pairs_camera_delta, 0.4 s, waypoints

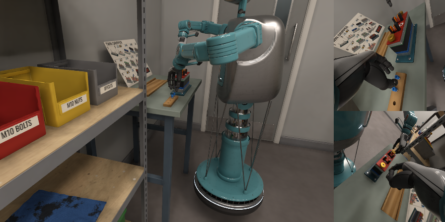R 102 -345 1385, 0 88 48, -29 46 -84, 0, tips 32 78 95, 29 110 121, 6 40 64. L 40 -123 1099, -3 92 38, 47 35 -81, 27, tips 15 -26 124, 24 -68 125, 6 -68 125. Base. Camera 1210, 3 -93 -37

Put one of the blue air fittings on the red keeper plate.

R: position x=+0 y=+0 z=+0 thumb thumb_x=+0 thumb_y=+0 thumb_z=+0 index index_x=+0 index_y=+0 index_z=+0 middle middle_x=+0 middle_y=-1 middle_z=+1 | L: position x=+1 y=+19 z=+10 rotation rx=+0.4 ry=-0.2 rz=+0.7 grip=+1 thumb thumb_x=+0 thumb_y=-1 thumb_z=+0 index index_x=+0 index_y=+1 index_z=+0 middle middle_x=+0 middle_y=+0 middle_z=+0 | base forward=+0 left=+0 turn_left=+0.0
